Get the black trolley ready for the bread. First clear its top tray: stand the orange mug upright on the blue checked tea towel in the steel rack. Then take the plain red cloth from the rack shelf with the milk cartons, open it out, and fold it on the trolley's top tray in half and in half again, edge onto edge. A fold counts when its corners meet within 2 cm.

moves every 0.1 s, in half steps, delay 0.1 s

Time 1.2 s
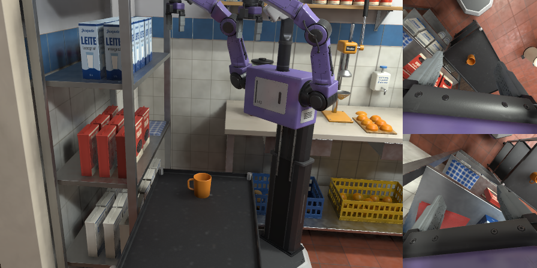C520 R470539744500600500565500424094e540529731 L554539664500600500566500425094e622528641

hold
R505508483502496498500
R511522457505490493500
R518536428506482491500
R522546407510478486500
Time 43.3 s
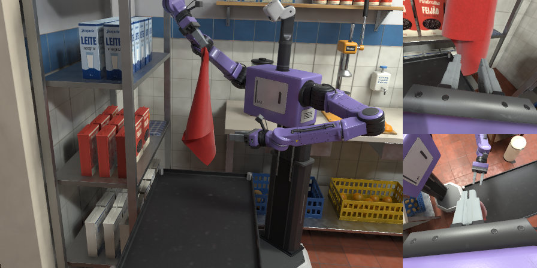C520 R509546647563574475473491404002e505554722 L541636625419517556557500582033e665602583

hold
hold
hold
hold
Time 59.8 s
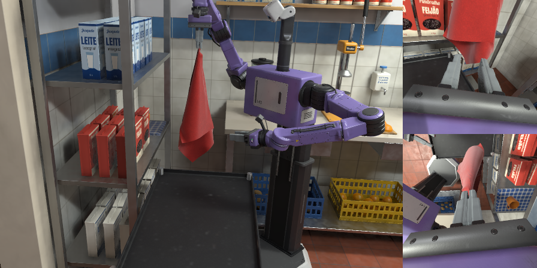C520 R502549653500600500400500496002e527537721 L541636625419517556557500582033e665602583

R500500502500538500500
R500500502500538500500
R500500500500538500500
R500500500500540500500
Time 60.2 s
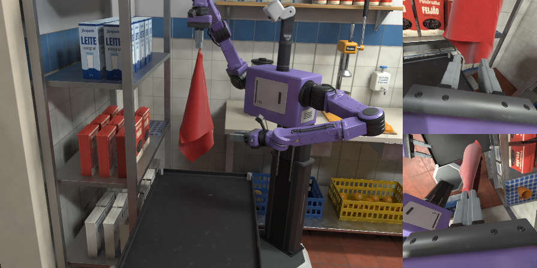C520 R502549653500600500402500520002e526537721 L541636625419517556557500582033e665602583

R500498500500540500500
R500498500500540500500
R500500500500538500500
R500500500500538500500
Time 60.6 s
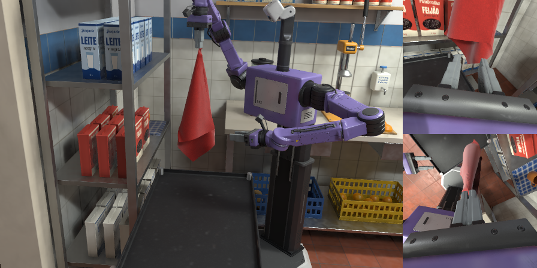C520 R502549653500600500411500545002e526537721 L541636625419517556557500582033e665602583

R500500502500538500500
R500500502500538500500
R500500500500538500500
R500500500500536500500
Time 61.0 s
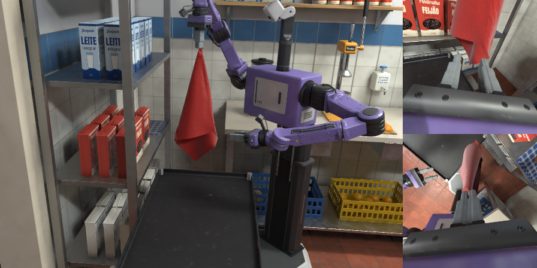C520 R502549653500600500424500565002e526537721 L541636625419517556557500582033e665602583

R500500500500532500500
R500500500500520500500
hold
hold
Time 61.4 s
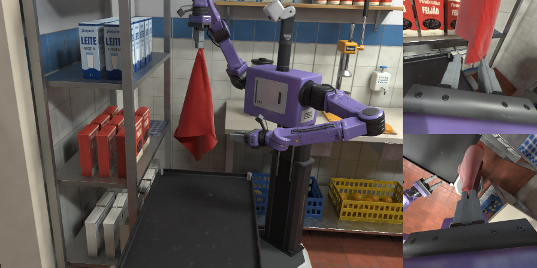C520 R502549653500600500437500578002e526537721 L541636625419517556557500582033e665602583

hold
hold
hold
hold
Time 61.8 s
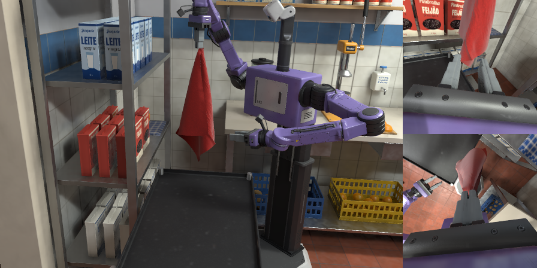C520 R502549653500600500437500578002e526537721 L541636625419517556557500582033e665602583

hold
hold
hold
hold
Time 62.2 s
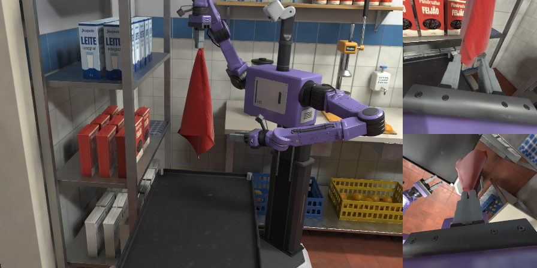C520 R502549653500600500437500578002e526537721 L541636625419517556557500582033e665602583

hold
hold
hold
hold
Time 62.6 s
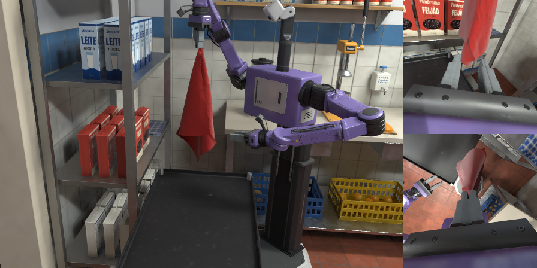C520 R502549653500600500437500578002e526537721 L541636625419517556557500582033e665602583

hold
hold
hold
hold
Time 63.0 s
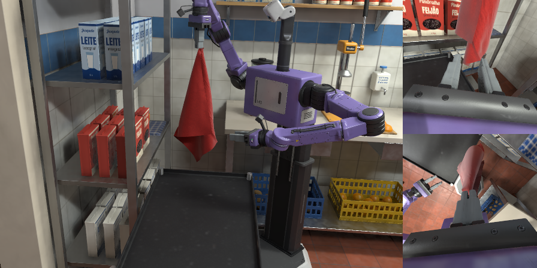C520 R502549653500600500437500578002e526537721 L541636625419517556557500582033e665602583

hold
hold
hold
hold
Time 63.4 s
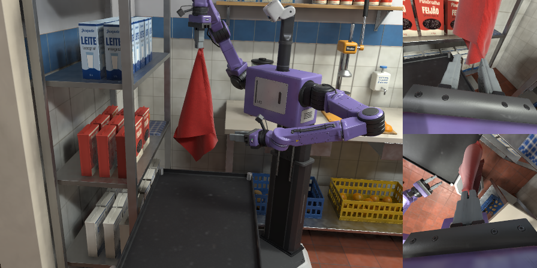C520 R502549653500600500437500578002e526537721 L541636625419517556557500582033e665602583

hold
hold
hold
hold
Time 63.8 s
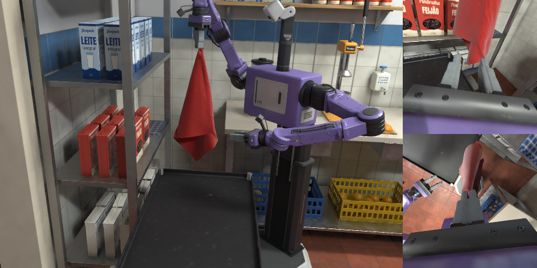C520 R502549653500600500437500578002e526537721 L541636625419517556557500582033e665602583

hold
hold
hold
hold
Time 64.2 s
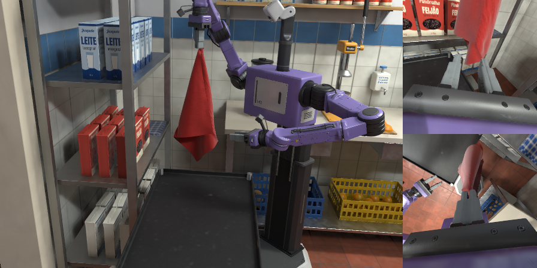C520 R502549653500600500437500578002e526537721 L541636625419517556557500582033e665602583

hold
hold
hold
hold
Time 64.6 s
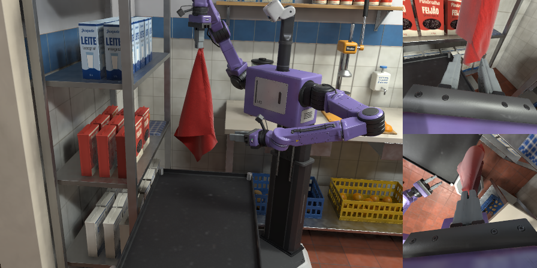C520 R502549653500600500437500578002e526537721 L541636625419517556557500582033e665602583

hold
hold
hold
hold
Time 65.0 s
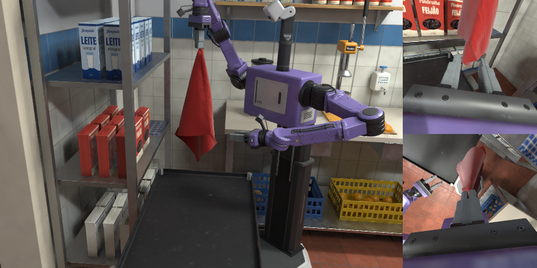C520 R502549653500600500437500578002e526537721 L541636625419517556557500582033e665602583

hold
R502506522 L500506498
R504516544 L499514496
R505524564 L499524496
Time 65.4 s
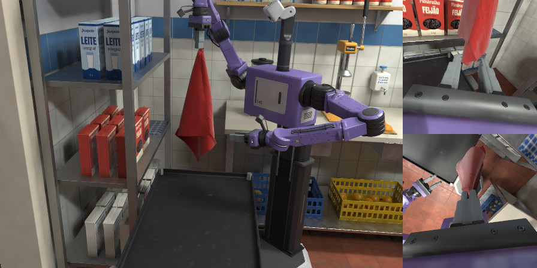C520 R502550655500600500437500578002e525537723 L541637624419517556557500582033e665603583

R505534572 L497532496
R505550564 L497548494500502498500e487522498
R505568548 L496564491
R503582526 L496578489498502498500
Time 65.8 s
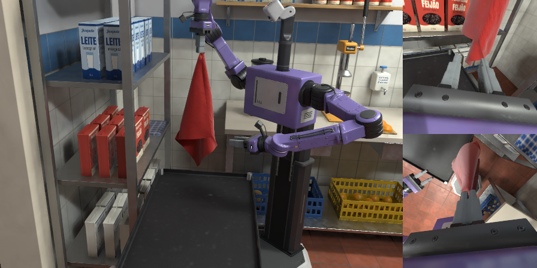C520 R503557667499600499437500578002e516539740 L540644624420518557558500582033e663605583

R499590508 L496584487498502498500
R499592496 L496588489497502496500
R500590488 L496586489497504496500
R499572472 L496576489
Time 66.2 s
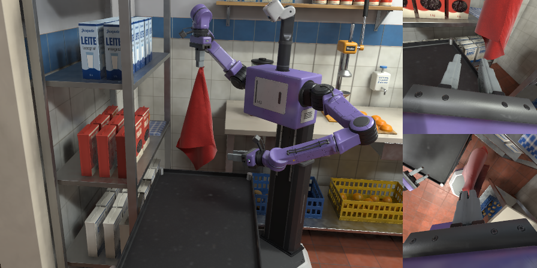C520 R503574669500600500437500578002e506548747 L540659621421520558559500581033e659611582

R496552456 L498560486
R496530442 L499540486500500498500
R497516436 L499524486
R498506431 L500512490
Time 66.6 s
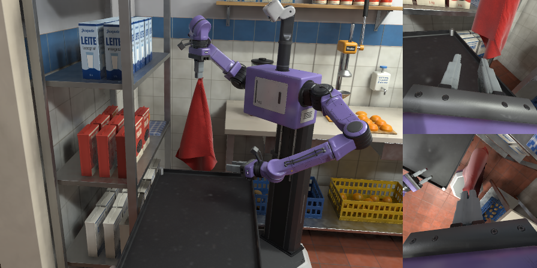C520 R502583661500600501437500578002e502552742 L539670619422521559560500580033e654615582

R496504432 L499506494
R494502434 L499504494
R494502434 L499506494
R495500436 L499506494
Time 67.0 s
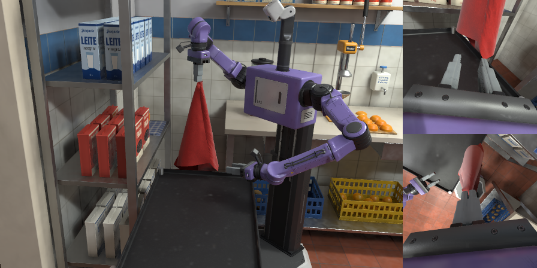C520 R502584648500600501437500578002e504552730 L539671617422521559560500580033e654616582

R497502440 L499504496
R499500462 L499502496
R499500484
hold
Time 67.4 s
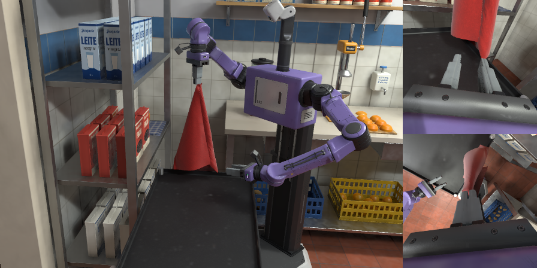C520 R501584638500600501437500578002e508552719 L539672616422521559560500580033e653616582

hold
L500500502
hold
hold
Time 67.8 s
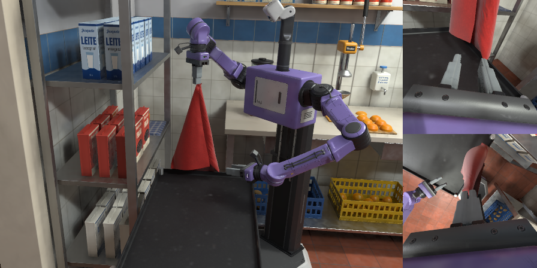C520 R501584639500600500437500578002e508552719 L539672617422521559560500580033e653616582

hold
hold
hold
R500500500
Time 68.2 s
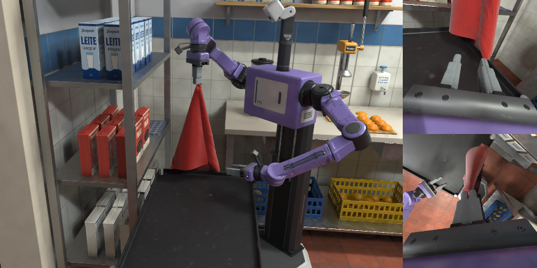C520 R501584638500600500437500578002e508552719 L539672617422521559560500580033e653616582

hold
hold
hold
hold
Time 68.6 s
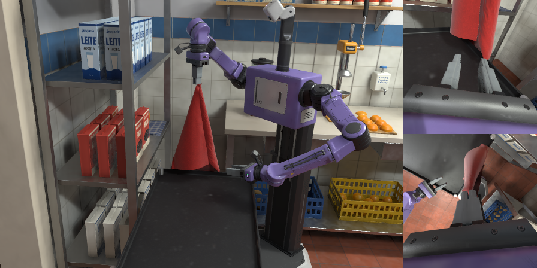C520 R501584638500600500437500578002e508552719 L539672617422521559560500580033e653616582

hold
hold
hold
hold
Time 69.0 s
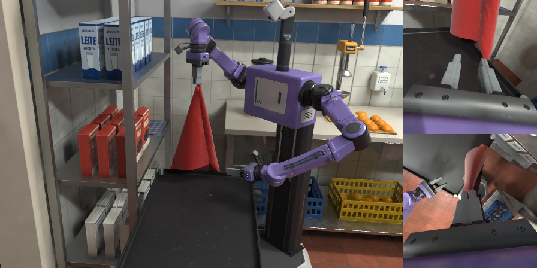C520 R501584638500600500437500578002e508552719 L539672617422521559560500580033e653616582

hold
hold
L492502510500492500500
L483504517500482502500
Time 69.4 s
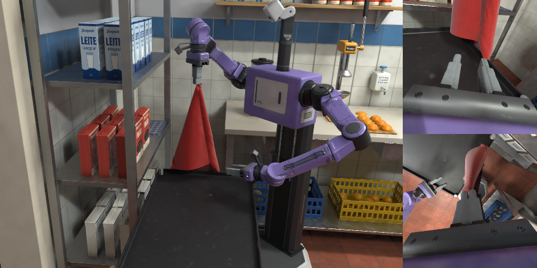C520 R501584638500600500437500578002e508552719 L539672617422521559560500580033e653616582

L473506529501472504500
L470506534501466504503
L466508539501462504500
L466510539502460502500
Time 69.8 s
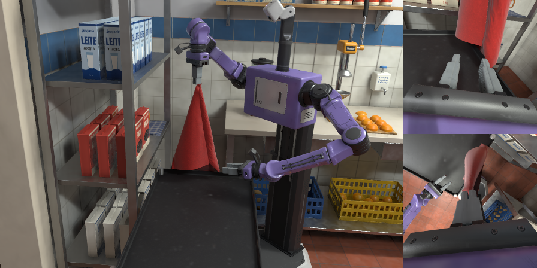C520 R501584638500600500437500578002e508552719 L534673622412519544545501589036e655622584

L466510537502462502500
L467508530500466502500
L461506523500474502500
L457506522500484500500
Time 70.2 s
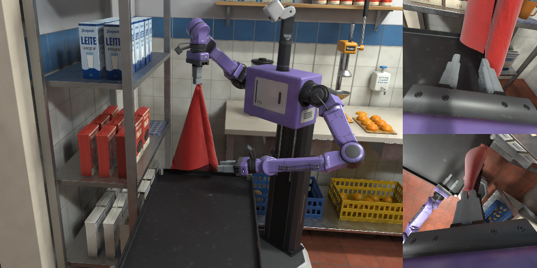C520 R501584638500600500437500578002e508552719 L527675629404517524524500597036e659643598

L458504526
L467500532
L480500536
L492498536
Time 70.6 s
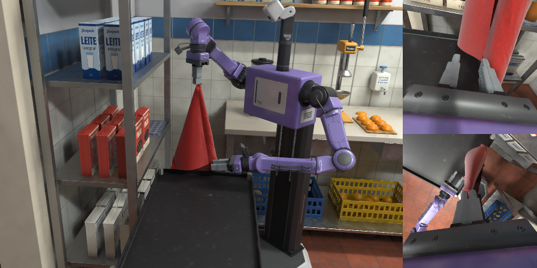C520 R501584638500600500437500578002e508552719 L520675634403518519520500598036e656655609

L499498527
hold
hold
hold
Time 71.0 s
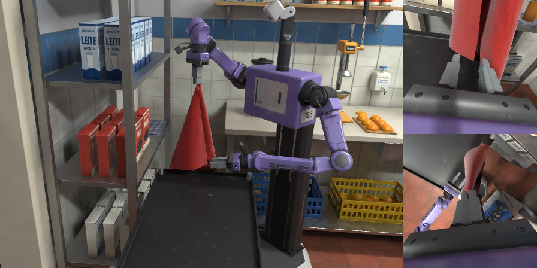C520 R501584639500600500437500578002e508552719 L519675638403518519519500598036e655658613

hold
hold
hold
hold
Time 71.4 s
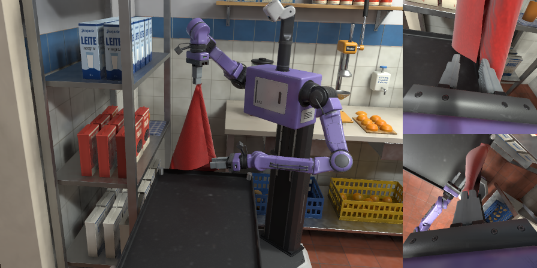C520 R501584638500600500437500578002e508552719 L519675638403518519519500598036e655658613

hold
hold
hold
hold
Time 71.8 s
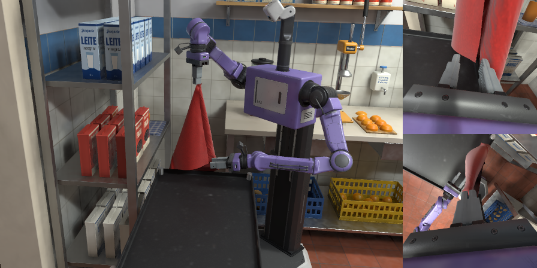C520 R501584638500600500437500578002e508552719 L519675638403518519519500598036e655658613

hold
hold
hold
hold
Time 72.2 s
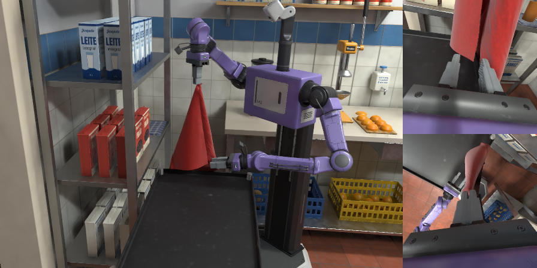C520 R501584638500600500437500578002e508552719 L519675638403518519519500598036e655658613

L487502504
L473502507500498500500
L463502507500494500500
L464502500500492500500
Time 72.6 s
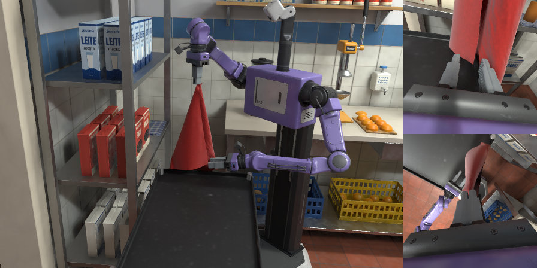C520 R501584638500600500437500578002e508552719 L516676639403518518519500598036e653659614

L471502495500488500500
L478500490500486500500
L488500492
hold
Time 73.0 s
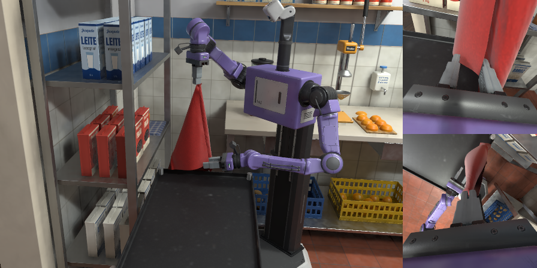C520 R501584638500600500437500578002e508552719 L511676638402518511512500599036e648663621

L500500498
L500500500500500500497
L500500500
L500500500500500500497
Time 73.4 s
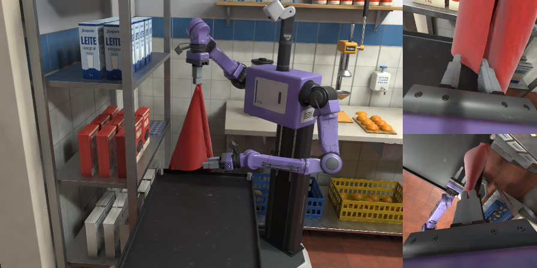C520 R501584638500600500437500578002e508552719 L511676637402518511511500599033e648664623

hold
L500500500500500500497
hold
L500500500500500500497
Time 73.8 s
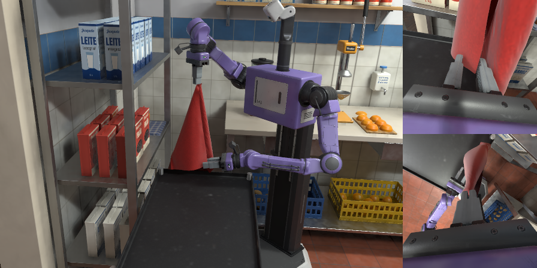C520 R501584638500600500437500578002e508552719 L511676637402518511511500599027e648664623

hold
L500500500500500500497
hold
L500498500500500500497
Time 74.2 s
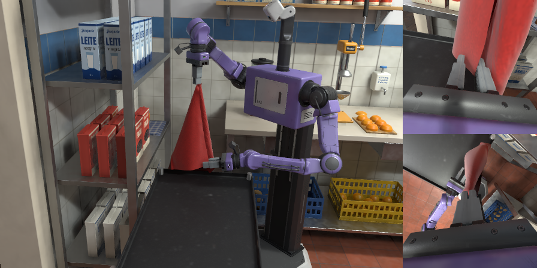C520 R501584638500600500437500578002e508552719 L510676637402518511511500599021e648664623

hold
L502498500500500500497
hold
L500500502500500500497
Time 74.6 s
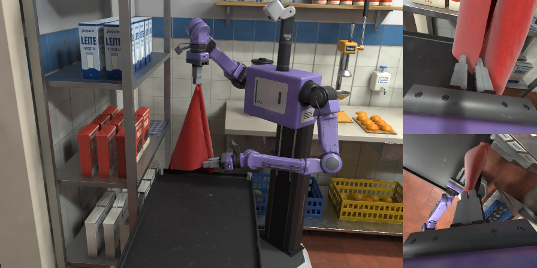C520 R501584638500600500437500578002e508552719 L511676637402518511511500599015e648664623

hold
L500502500500500500497
hold
L500500500500500500497
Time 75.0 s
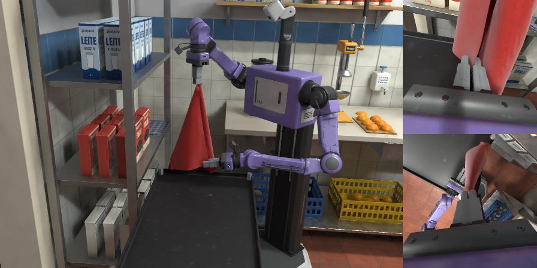C520 R501584638500600500437500578002e508552719 L511676637402518511511500599009e648664623

hold
L500498500500500500497
hold
hold
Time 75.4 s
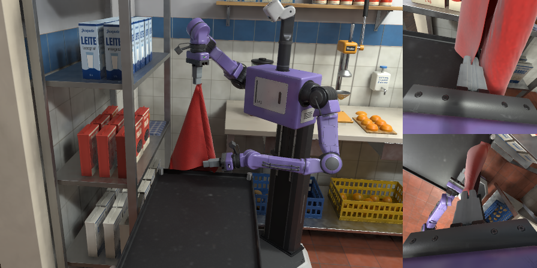C520 R501584638500600500437500578002e508552719 L511676637402518511511500599002e648664623

L500500500500500500507
hold
hold
hold
